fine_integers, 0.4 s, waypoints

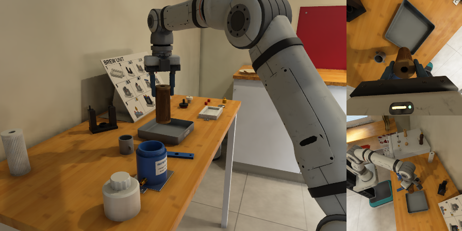R 515 -432 188, 0 0 -100, -87 -49 0, 51. Camera 265 350 395, 25 -91 -33, -97 -26 0
51450,-43164,18825,-27137,15816,60,5093

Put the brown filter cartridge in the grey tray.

52897,-50300,15712,-26364,17154,-4,4108
